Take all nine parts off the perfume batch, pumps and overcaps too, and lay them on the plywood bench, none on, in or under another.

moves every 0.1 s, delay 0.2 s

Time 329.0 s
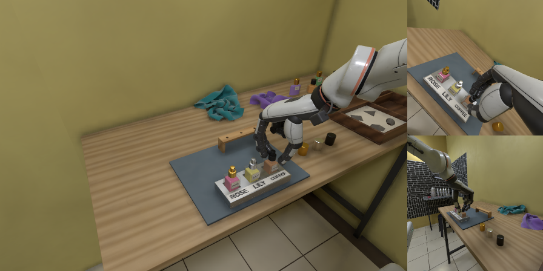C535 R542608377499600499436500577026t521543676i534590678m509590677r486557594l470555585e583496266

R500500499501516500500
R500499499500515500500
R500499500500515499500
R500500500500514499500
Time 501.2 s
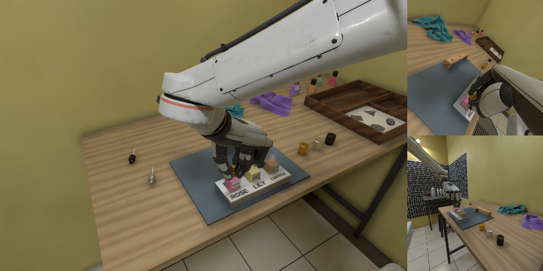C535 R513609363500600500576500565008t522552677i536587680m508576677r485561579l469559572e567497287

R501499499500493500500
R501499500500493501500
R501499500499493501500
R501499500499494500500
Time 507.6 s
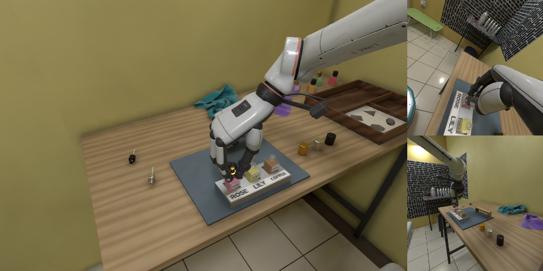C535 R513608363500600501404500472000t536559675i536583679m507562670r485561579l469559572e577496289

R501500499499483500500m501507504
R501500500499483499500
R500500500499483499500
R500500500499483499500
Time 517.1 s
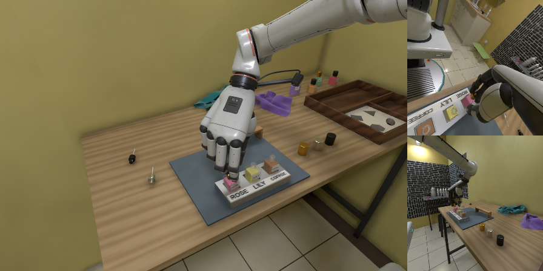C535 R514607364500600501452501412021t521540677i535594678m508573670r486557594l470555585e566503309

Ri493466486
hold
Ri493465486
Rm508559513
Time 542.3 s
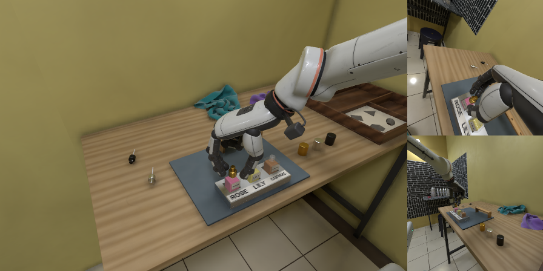C535 R513607362500600499409500542031t521540677i533592678m509592678r486557594l470556585e585496270

R500500499500517500500
R500499500501517500500
R501499500501516500500
R500500500500515500500
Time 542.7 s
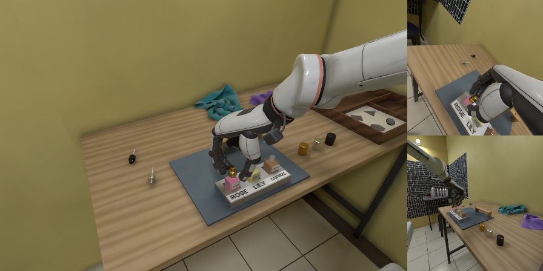C535 R513607362500600499423501564031t521540677i533592678m509592678r486557594l470556585e588496265

R500500500500514499500
R500500500500515499500
R500500499501516500500
R501500499501516500500
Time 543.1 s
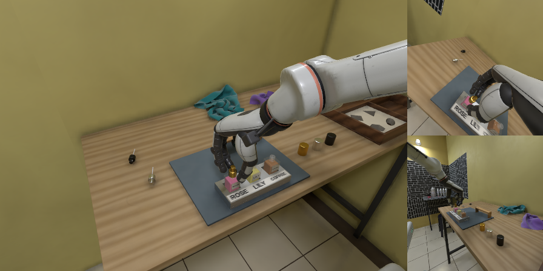C535 R513607362500600499440501580031t521540677i533592678m509592678r486557594l470556585e591497264

R501500500500516499500
R501499501500517499500
R500500501500517499500
R501500500500518499500
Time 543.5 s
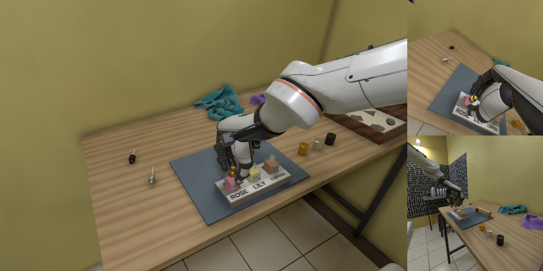C535 R513607362499600499462500592031t521540677i533592678m509592678r486557594l470556585e593497265

R501500500500518499500
R500500500500518500500
R500501500500517499500
R500500500500517499500
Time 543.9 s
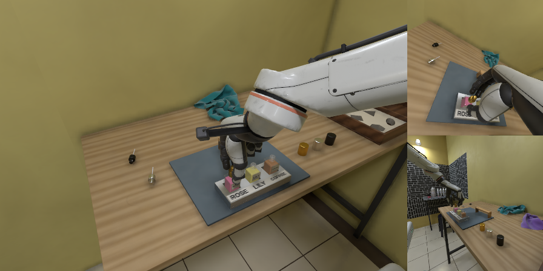C535 R513607362499600500487500599031t521540677i533592678m509592678r486557594l470556585e592496268

R500500500500517499500
R500500500500518500500
R501501500499517500500
R501501500499517499500
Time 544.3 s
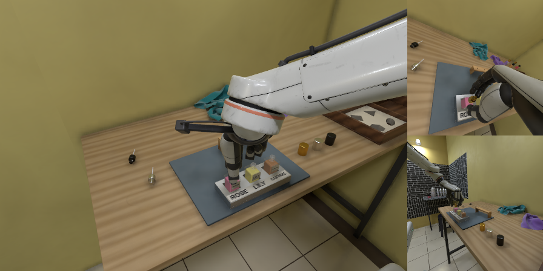C535 R513607362499600501514499599031t521540677i533592678m509592678r486557594l470556585e587496273

R501500500499517499500
R500500500499517499500
R500500500500517500500
R500500500500518500500
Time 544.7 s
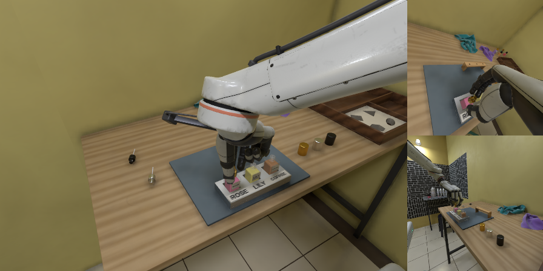C535 R513607362499600500540500592031t521540677i533592678m509592678r486557594l470556585e581495278

R501500500499517499500
R501501500499517499500
R501501500499517500500
R500500500500518500500
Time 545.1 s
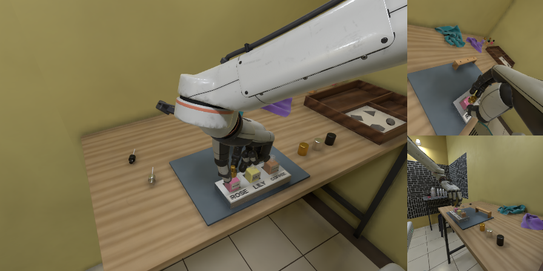C535 R513607362499600501563500578031t521540677i533592678m509592678r486557594l470556585e573496283

R500500500500517500500
R501500500499517500500
R501500500499517500500
R501500500500517500500
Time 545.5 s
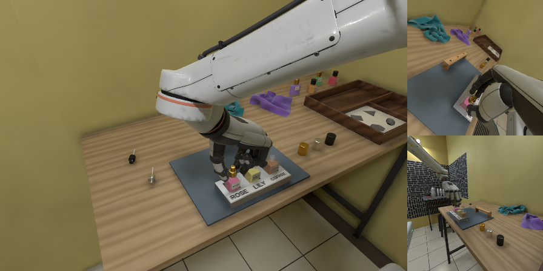C535 R513608362500600501581500558031t521540677i533592678m509592678r486557594l470556585e566497287

R501500500500517500500
R501500500499517500500
R501500500499517500500
R501500500500517500500
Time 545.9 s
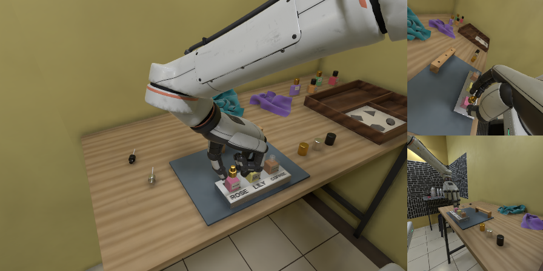C535 R513608362499600501594500535031t521540677i533592678m509592678r486557594l470556585e560499292

R501499501500517500500
R501499500500517500500
R501500500499518500500
R501500500499517500500
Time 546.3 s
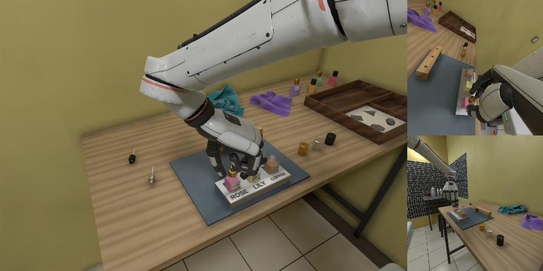C535 R513608363500600501600500509031t521540677i533592678m509592678r486557594l470556585e556501297

R501500500500517500500
R501500500500517500500
R501500500500514500500
R501499500500509500500
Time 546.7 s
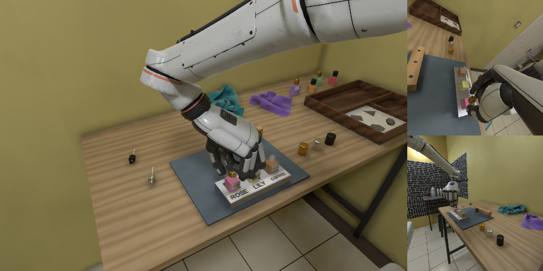C535 R513608362500600501598500482031t521540677i533592678m509592678r486557594l470556585e552504302

R501499499500505501500
hold
hold
Rt500503500i500496500m500497500
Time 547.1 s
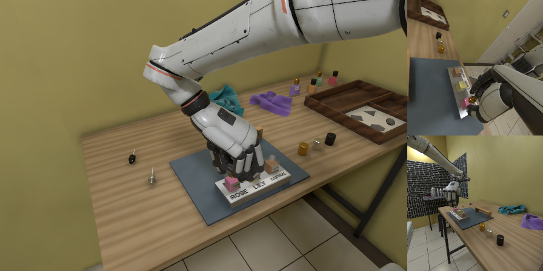C535 R513608363500600501594500467031t521540677i533592678m509592678r486557594l470556585e551505304

Rt500505500i500494500m500495500
Rt500505500i500494500m500495500
Rt500505500i500494500m500495500
Rt500505500i500494500m500495500
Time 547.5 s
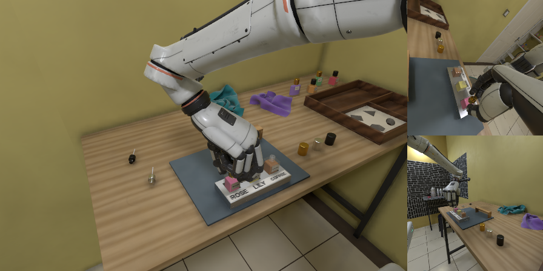C535 R513608362500600501594500467025t521543677i533589678m509590678r486557594l470556585e551505304

Rt500505500i500493500m500495500
Rt500500499i500498499m500495500
Rm500495500
Rm500495500
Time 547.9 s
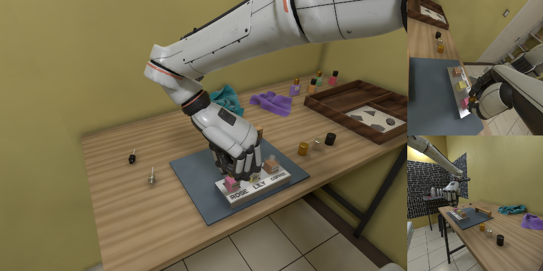C535 R513608362500600501594500467014t521547677i534583679m509583678r486557594l470556585e551505304

Rt500504499i500497499m500499499
Rt501510498i499495499m500499498r500500497l501500497
Rt501512498i499494499m500498498r500500496l501501496
Rr500500496
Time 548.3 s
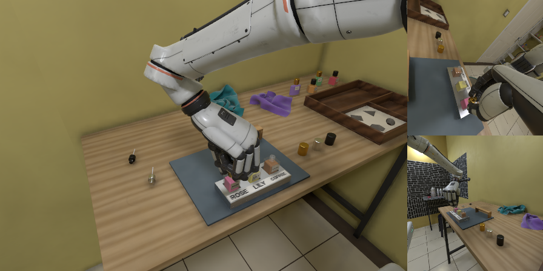C535 R513608362500600501594500467013t521546676i534582678m509579678r486557594l470556585e551505304

Ri499493498m500496498r500500496l501501496
Rr500500496
Rt501510497r500500496l500501497
Rr500501496l500501497
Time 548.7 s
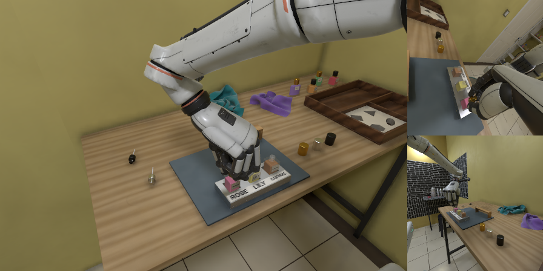C535 R513608362500600501594500467011t521548677i534581679m509580677r486557588l470557579e551505304

R501500500500499500500r500501496l500501497
R501499500500496500500i498493497m499496498r500501496l500501497
R501499500500492500500t501511497r499501497l500501497
R502499499500488500500r499501497
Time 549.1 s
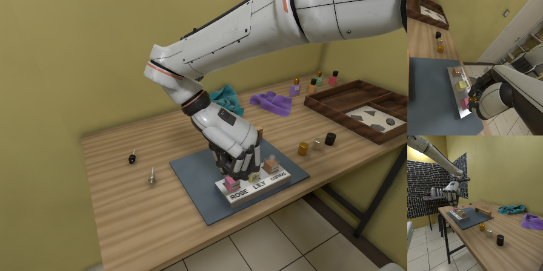C535 R513608363500600501595500468011t521549676i535581679m509580677r486558584l470558576e551505304

R502499499500484500500i498492498r499502498l500501498
R501499499500483500500t501512497m500496499
R501499499500483500500t501513496r500502499
R501499499500483500500
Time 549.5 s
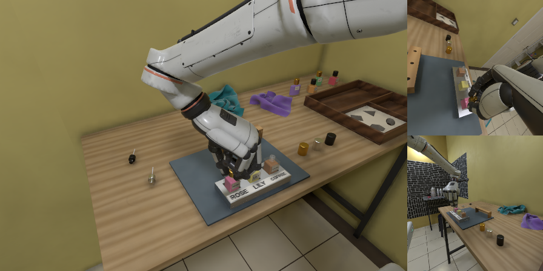C535 R513608363500600500599500485010t521549676i534581678m508579677r486559580l469559573e552504301

R501499499500482500500m500496498
R501499500500482500500
R502499500501483500500
R501499499501483500500
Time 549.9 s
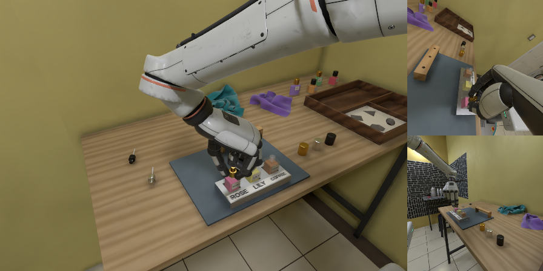C535 R513608362500600500599500512010t521549676i534582679m508579678r486561579l469560572e556502297

R501499499500483500500
R501499499500483501500
R501498499500483501500
R501498499500483500500
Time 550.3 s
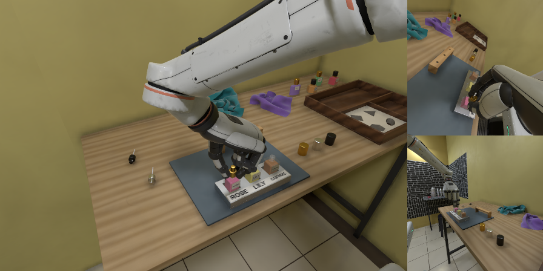C535 R513608362500600500593500537010t521549676i534582679m508579677r486561579l469560572e560499292

R501498500500482500500
R502498500500482501500
R502498499501483501500i498491496
R501498499501483500500
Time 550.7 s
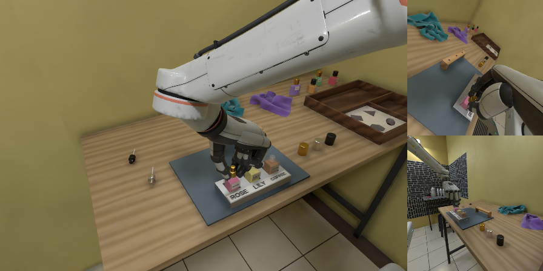C535 R512608362500600500579500561010t521549676i534582679m508579677r486561579l469560572e566497287

R500499499500483500500
R501499500500483501500
R502498500500483501500
R502498499500483501500
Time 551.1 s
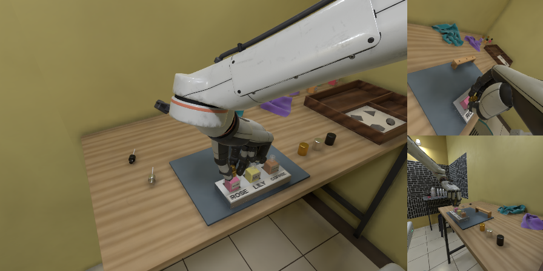C535 R512608362500600500561500580010t521549676i534581678m508579677r486561579l469560572e573496283

R501499499500483501500
R501499499501483500500
R501498499501483500500
R501498500500483501500
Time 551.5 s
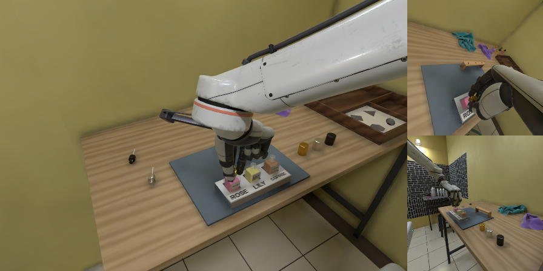C535 R513608362500600499538501593010t521549676i534581678m508579677r486561579l469560572e581495278

R501498500500483501500
R502499500500483501500
R501499500500482501500
R502499500500483501500
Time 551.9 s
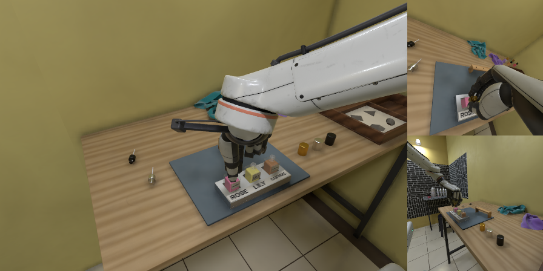C535 R513607362500600500512500599010t521549676i534581678m508579677r486561579l469560572e587496273

R502498500500483501500
R501498500500483501500
R501498500500483500500
R501499500500483500500
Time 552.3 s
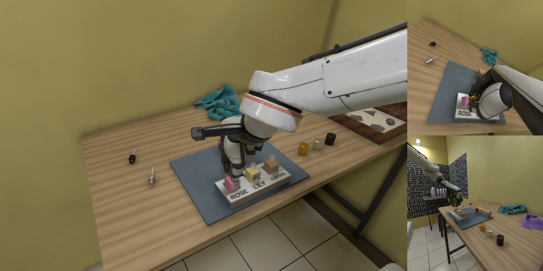C535 R513607362500600500485500599010t521549676i534581678m508579677r486561579l469560572e592496268

R501499500500483501500
R501499500499483501500
R501499500499484501500
R501499500500485501500
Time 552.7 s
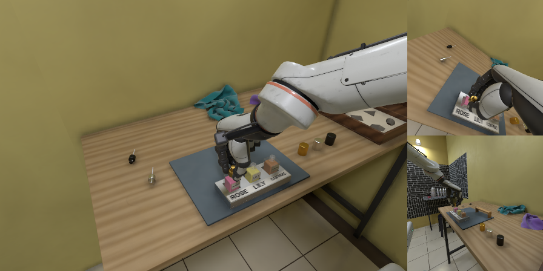C535 R513607362501600500460500591010t521549676i534581678m508579677r486561579l469560572e593497264

R501499500500485501500
R501499500499485500500
R501499500499484500500
R501499500499484501500
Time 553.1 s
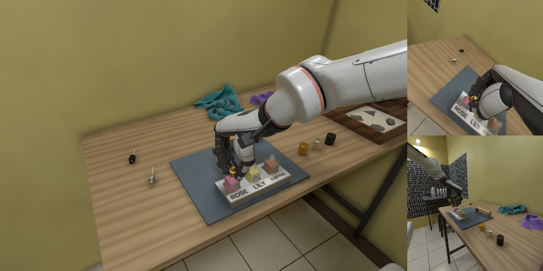C535 R513607362500600500439500579010t521549676i534581678m508579677r486561579l469560572e592497263

R500499500499484501500
R500499500499483501500
R501500500499482501500
R501499500499482501500
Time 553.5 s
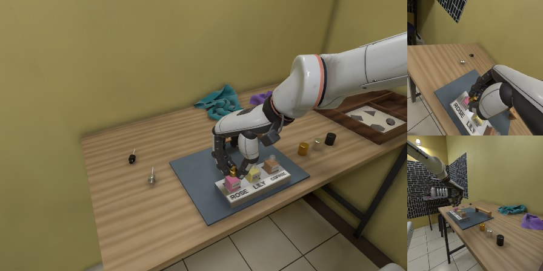C535 R513607362501600500421500562010t521549676i534581678m508579677r486561579l469560572e589497265

R500499500499483500500
R500499500499483500500
R501499500499482500500
R501499501499482500500
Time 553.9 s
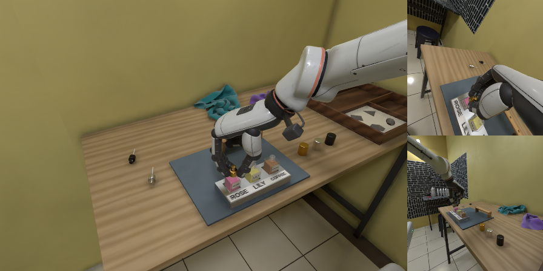C535 R513607362500600500408500539010t521549676i534581678m508579677r486561579l469560572e585496270

R501500500499483500500
R500500500499483500500
R501499500499483500500
R501499500499483500500
